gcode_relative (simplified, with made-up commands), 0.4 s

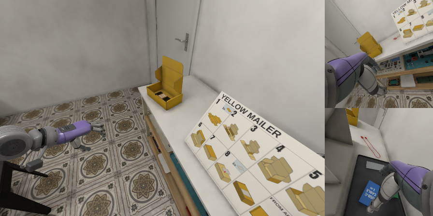R 372 -518 848, -4 8 -100, 100 5 -4, 96, tips 15 -11 123, 21 105 125, 4 105 126, -13 106 121. L 429 293 890, 21 -15 -97, -79 55 -26, 56, tips 15 -12 125, 21 -82 125, 4 -83 126, -13 -82 122. Base. Camera 172 6 1314, 74 6 -67, 8 -100 0

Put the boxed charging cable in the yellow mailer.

T1 G91 G1 X0.0 Y0.5 Z-44.3
T2 G91 G1 X0.0 Y0.0 Z0.0 A0.0 B0.0 C0.0 S55.9
